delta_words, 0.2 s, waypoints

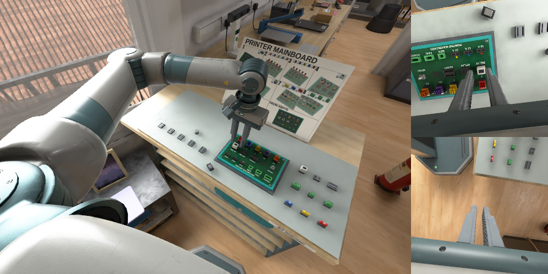R 432 337 31, 0 100 0, 58 0 81, 13. L 116 509 396, 0 100 0, -81 0 58, 26. Base. Camera 1424, 0 78 63, 100 0 0

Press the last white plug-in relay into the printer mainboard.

R right 0 L right 45 up 9 near 17 tipaway 0 B500500500
